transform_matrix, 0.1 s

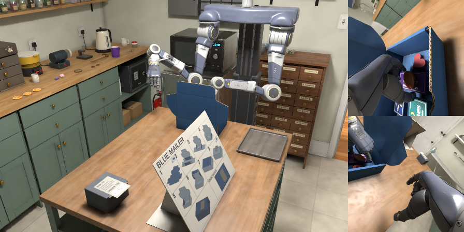R 421 -377 1048, 15 9 -99, 84 51 17, 57, tips 15 -3 125, 15 96 126, 6 43 74, -10 40 66, -21 39 60. L 442 -113 913, 21 15 -97, -58 81 0, 40, tips 15 -9 124, 14 -85 125, 7 -44 70, -10 -40 62, -22 -40 55. Base. Camera 1801 470 1685, -79 -42 -45, -47 88 -2
right matrix: -0.515 0.844 0.146 0.421 0.857 0.508 0.087 -0.377 -0.001 0.170 -0.985 1.048; gripper: 0.057; thumb: 0.015 -0.003 0.125; index: 0.015 0.096 0.126; middle: 0.006 0.043 0.074; ring: -0.010 0.040 0.066; little: -0.021 0.039 0.060
left matrix: -0.783 -0.585 0.213 0.442 -0.565 0.811 0.153 -0.113 -0.262 0.000 -0.965 0.913; gripper: 0.040; thumb: 0.015 -0.009 0.124; index: 0.014 -0.085 0.125; middle: 0.007 -0.044 0.070; ring: -0.010 -0.040 0.062; little: -0.022 -0.040 0.055
base: 0.000 0.000 0.000

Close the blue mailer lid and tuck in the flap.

right matrix: -0.516 0.844 0.146 0.421 0.857 0.508 0.087 -0.376 -0.001 0.170 -0.985 1.048; little: -0.022 0.040 0.059
left matrix: -0.783 -0.585 0.213 0.442 -0.565 0.811 0.153 -0.113 -0.262 -0.001 -0.965 0.913; gripper: 0.041; middle: 0.007 -0.043 0.074; ring: -0.010 -0.040 0.064; little: -0.021 -0.040 0.057
